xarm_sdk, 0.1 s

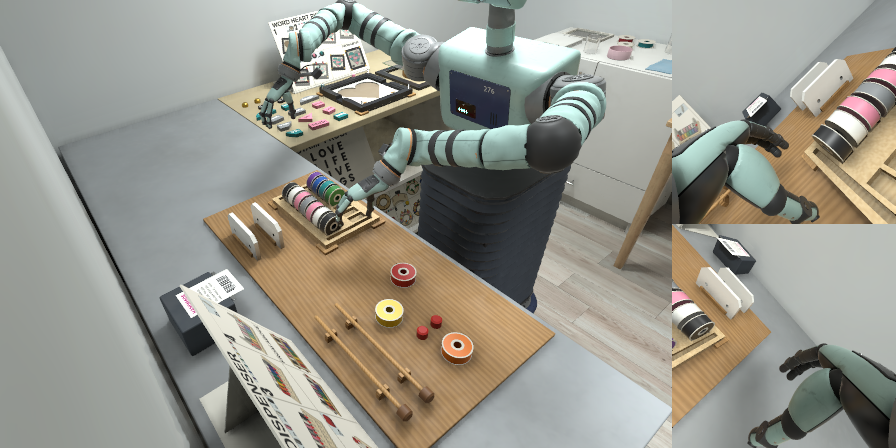R 492 -383 182, 0 0 -100, 100 0 0, 68, tips 13 -1 105, 20 80 105, 6 79 105. L 546 19 95, 12 -14 -98, -98 13 -14, 65, tips 13 -1 105, 20 -78 106, 5 -78 106. Base. Camera 1026 655 704, -44 -65 -62, -80 59 -6
right.set_servo_cartesian([491.7, -383.1, 182.1, -180.0, 0.0, 90.0])
right.set_gripper_position(715)
right.move_thumb(12.7, -0.8, 104.7)
right.move_index(20.5, 79.6, 105.5)
right.move_middle(5.6, 79.4, 105.4)
left.set_servo_cartesian([545.5, 18.8, 94.7, -172.1, -7.3, -98.8])
left.set_gripper_position(687)
left.move_thumb(12.8, -0.6, 104.8)
left.move_index(20.2, -78.4, 105.6)
left.move_middle(5.2, -78.2, 105.8)
base.move(0.0, 0.0, 0.0)

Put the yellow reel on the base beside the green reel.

right.set_servo_cartesian([491.8, -383.3, 181.9, -180.0, 0.0, 90.0])
right.set_gripper_position(712)
right.move_index(20.4, 79.8, 105.4)
right.move_middle(5.6, 79.9, 105.4)
left.set_servo_cartesian([561.5, 56.7, 94.1, -173.0, 2.3, -99.3])
left.set_gripper_position(698)
left.move_thumb(12.9, -0.4, 104.8)
left.move_index(20.2, -78.9, 105.5)
left.move_middle(5.1, -78.7, 105.8)
